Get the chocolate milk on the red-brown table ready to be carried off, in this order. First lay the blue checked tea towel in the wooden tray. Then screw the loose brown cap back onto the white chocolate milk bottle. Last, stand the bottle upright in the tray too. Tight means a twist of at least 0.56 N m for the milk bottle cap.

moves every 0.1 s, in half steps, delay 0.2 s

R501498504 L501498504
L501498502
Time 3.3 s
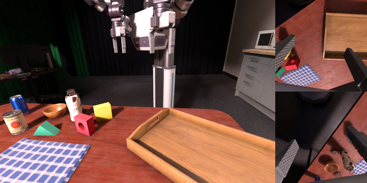C521 R469511471500600500558500418104e426417508 L524509397500600500557500418104e581415400

L500498500501502502500
R501500502 L497498497499504504500
L495496491498506507500
L494496485498508509500
L491496482499510511500e518516497
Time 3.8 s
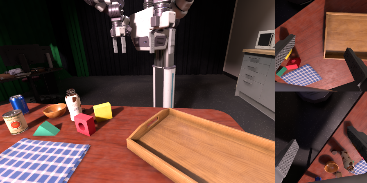C521 R469511471500600500558500418104e426417508 L524509396498600500556501417104e582416400

L489496476498512513500e520520498
L488496472496516516500e526528497
L487498468497518518500e529534494
L485498463495520518500
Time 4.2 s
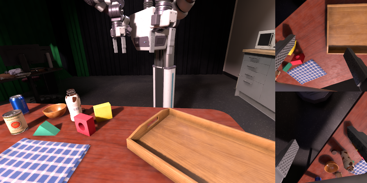C521 R469511471500600500558500418104e426417508 L522509391491600500550504413104e587420400

L484500459493522521500
L484502457490526522500
L482504453488528522500
L480506452485530521500e521560488
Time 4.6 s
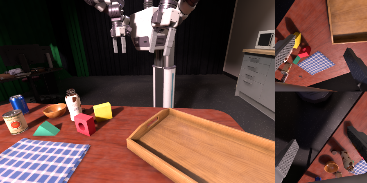C521 R469511471500600500558500418104e426417508 L519509383477597499535508407104e594428398

L478510450483532519500e514564484
L474514451481536520500e509572481
L469516450478538519500e500574477
L464520452476540517500e493576475
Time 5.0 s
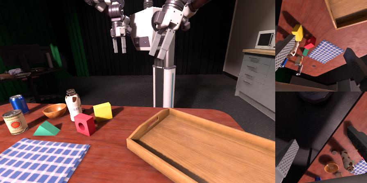C521 R469511471500600500558500418104e425417509 L514511370459591497509500400104e600445395

L458524454473542516500e482570474
L450526456469546515500e473572470
L443526460466548512500
L436524464463548508500
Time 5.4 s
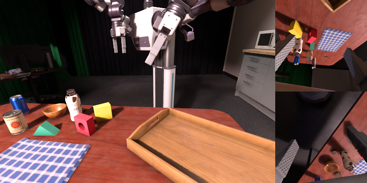C521 R469511471500600500558500418104e425417509 L505516359447585496479482404104e596460390

Re501500498 L431524468460550507500e443552468
L423518470457554504500e435540469
L417510472455554502500e424530467
L414506475452556499500e419522471
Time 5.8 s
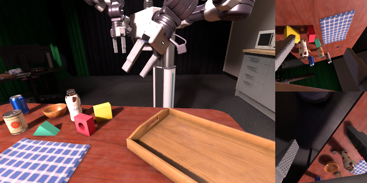C521 R469511471500600500558500418104e425417509 L493522352441580495451459423104e588470385

L414502477449556496500e418510475
L415496478443558491500e412498477
L422492481441556483500e407482479
L432490480441554475500e401470482
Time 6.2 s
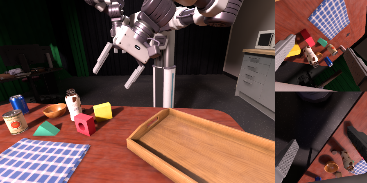C521 R469511471500600500558500418104e426417509 L475524345439579493427440467104e572474378

L442490479443548468500e403460488
R501498504 L438492486451542466500e391454498
L427500498465530471500e385454506
L418508511479518477500e383464514
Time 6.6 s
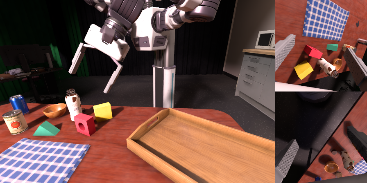C521 R469511471500600500558500418104e426417509 L460523340448584483415452523104e552468375

L419510517487510483500e386466522
L424504517488506487500e394470528
L433494513487506489500e403472532
L438486509485506490500e408474536
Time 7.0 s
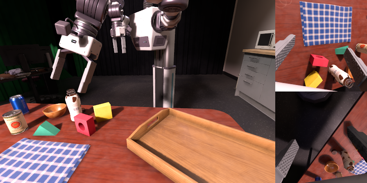C521 R469511471500600500558500418104e426417508 L443524341461588475414474544104e529459377

L444480508485504490500e418474542
L450474506483502492500e427476542
L455470502484502494500e437478541
L461468501484502496500e448482538
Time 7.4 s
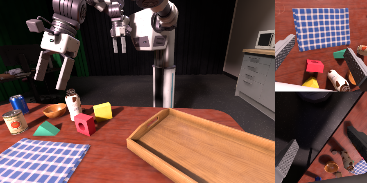C521 R469511471500600500558500418104e426417508 L429522342467589467415486550104e510453384

L467468501485502498500e452482535
L473470501487502498500
L478472502489502499500
L482476503491502498500
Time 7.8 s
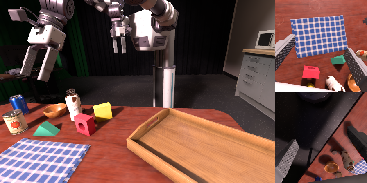C521 R469511471500600500558500418104e426417508 L420516341469585458415495553104e499448391

L490484503494500500500
L495490504496500501500
L499496504498500501500
hold
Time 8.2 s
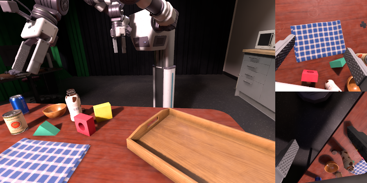C521 R469511471500600500558500418104e426417508 L416512341470583453416500554104e495446395

L503498503
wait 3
L504496505
L504496507
L504496507
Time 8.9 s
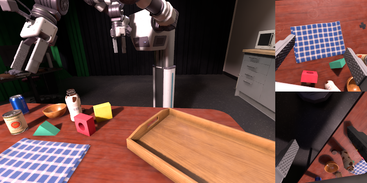C521 R469511471500600500558500418104e426417508 L416511341470583453416500554104e495446395

hold
hold
hold
R501504504 L501502504
R501512504e496516501 L501510504e491514507
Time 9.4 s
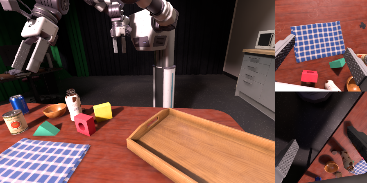C521 R469511471500600500558500418104e426417508 L416511341470583453416500554104e495445395

R501522504e496528501 L501522504e491526507
R501530502e497538503 L502530506e491538507
R501540502e498544501 L503538503e493546504
R501548502e495550497 L503548503e492552502
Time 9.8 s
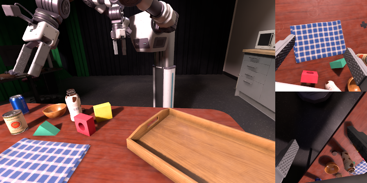C521 R469514471500600500558500418104e426420508 L416515341470583453416500554104e495448395

R501550504e495550495 L501548504e492552502
R501544504e495546497 L501542504e493548504
R501540504e498544501 L503540503e493546504
R501538504e498544501 L503538503e493546504
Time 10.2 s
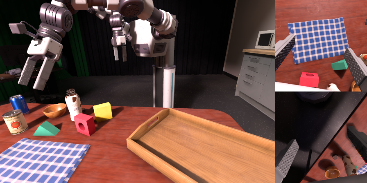C521 R469525471500600500558500418104e426429507 L416525341470583453416500554104e495457395

R501540504e496544501 L502538506e491546505
R501538502e496544501 L501538504e491544505
R501538502e498542501 L501538504e491544507
R501538502e498542501 L501536504e493544504
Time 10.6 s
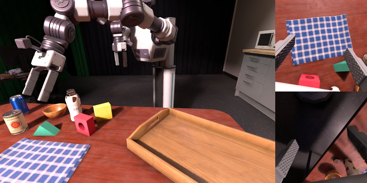C521 R469535471500600500558500418104e425441507 L416535341470583453416500554104e495468395

R501538504e498544501 L504538505e493546504
R501540504e496544501 L503540503e493546504
R501538504e498542501 L503536503e493544504
R501538502e498542501 L501536504e493544504
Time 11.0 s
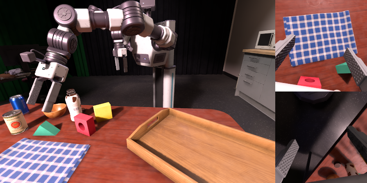C521 R469542471500600500558500418104e426447507 L416543342470583453416500554104e495475395

R502540501e498544501 L501538504e491546505
R501540502e498546501 L501538504e491546505
R501540502e496546501 L503540503e493546504
R501540504e496544501 L503538503e493546504
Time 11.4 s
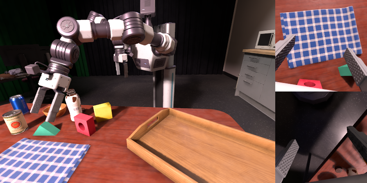C521 R469551471500600500558500418104e426456507 L416552342470583453416500554104e495483395

R501540504e498544501 L501538504e493546504
R501540502e498544501 L501538504e491546505
R501536502e499542502 L501538504e491546505
R501530504e500538506 L502530501e493542506
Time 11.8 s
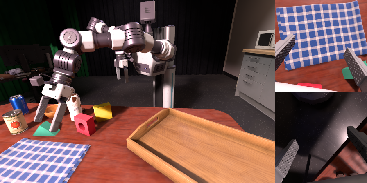C521 R469560471500600500558500418104e426465507 L416561342470583453416500554104e495492395

R501522504e500530506 L502520501e493532506
R501512502e499518502 L501508504e493520506
L501500504
hold
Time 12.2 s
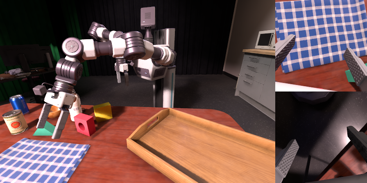C521 R469566471500600500558500418104e426472508 L416567341470583453416500554104e495500395

hold
hold
R501500504 L500508500
L497522497
L493542491
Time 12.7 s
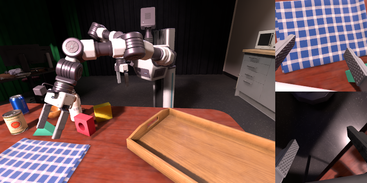C521 R469566471500600500558500418104e426473508 L416567341470583453416500554104e495501395

L492556488
L492560488
L493556491
L496542495
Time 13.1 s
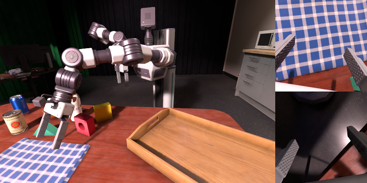C521 R469566471500600500558500418104e426473508 L414577339470583453416500554104e492506396

L499528498
L501512502
hold
hold
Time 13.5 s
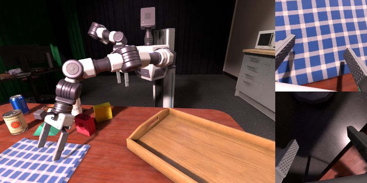C521 R469566471500600500558500418104e426473508 L413586337470583453416500554104e490513396

hold
L503502503
L503508503
L501510504
L501510502
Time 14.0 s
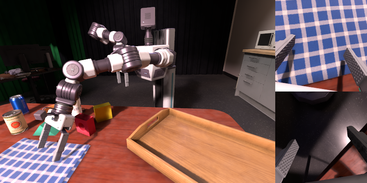C521 R469566471500600500558500418104e426473508 L413586337470583453416500554104e490514396

L503510503
L503510503
L501508504
L503512503
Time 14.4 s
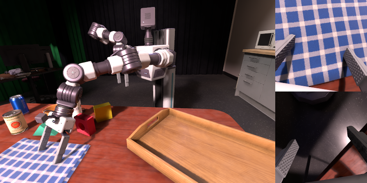C521 R469566471500600500558500418104e426473508 L413589337470583452416500554104e489516396

L503518503
L501498504
hold
L501500502
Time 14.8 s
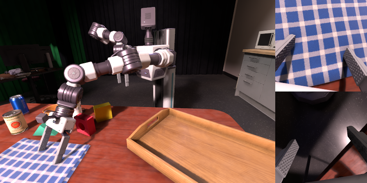C521 R469566472500600500558500418104e426473508 L413589337469582452416500554104e489516396

hold
L503500503
hold
L503502503500500500490
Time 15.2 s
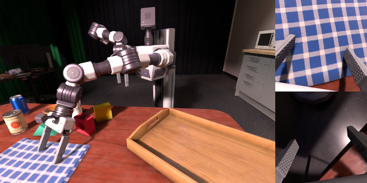C521 R469566471500600500558500418104e426473508 L413589337470582452416500554104e489516397

L503504503500500500490
L503506503500500500490
L501506502500500500490
L501506502500500500490
L501506502500500500490
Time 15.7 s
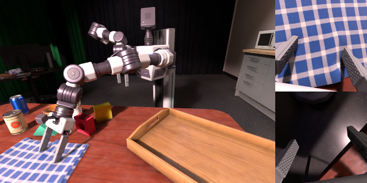C521 R469566471500600500558500418104e426473508 L413589337469582452416500554092e489516396

L502506501502500499490
L502506501502502499490
L501506502499502498490
L501508502499500498490
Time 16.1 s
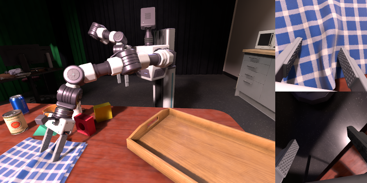C521 R469566471500600500558500418104e426473508 L413590336469582452416500554069e488517397

L501508502500500500490
L504508499500500500490
L504508499500500500490
L502508501502500499490
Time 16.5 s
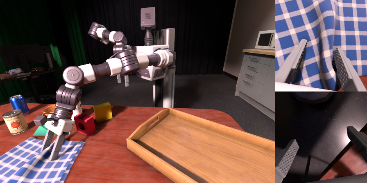C521 R469566472500600500558500418104e426473508 L412591336469582452416500554053e487518398

L502510501502500499490
L502510501499500498490
L502510501499500498490
L502510501500500500490
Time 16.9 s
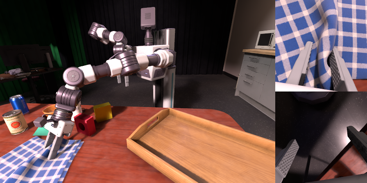C521 R469566471500600500558500418104e426473508 L412591335469582453416499554033e487519398

L504508501500500500490
L504508501499500498490
L505506503501500498492
L505504505501500498495
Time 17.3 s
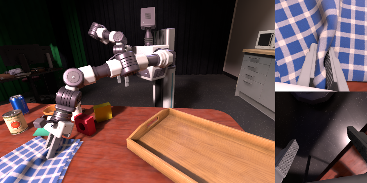C521 R469566472500600500558500418104e426473508 L412592335469582452416499554015e486520399

L505504503500500500500
hold
hold
hold
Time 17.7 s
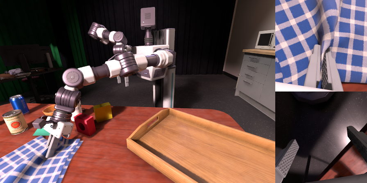C521 R469566471500600500558500418104e426473508 L411592335469582452416500554006e486520399

hold
R501492502e498496501 L505498503e492502509
R501480502e498484501 L505484503e492490509
R501464502e498470501 L505466503e493474506
R503452503e499458502 L505450505e493462506
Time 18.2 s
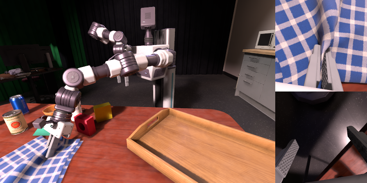C521 R469565471500600500558500418104e426472508 L412592335469582452416500554006e486520399

R503446503e499454504 L505442505e493456506
R501452504e499458502 L504448505e491460507
R501456502e496462501 L503454503e492464509
R501460502e498464499 L503458503e492466509
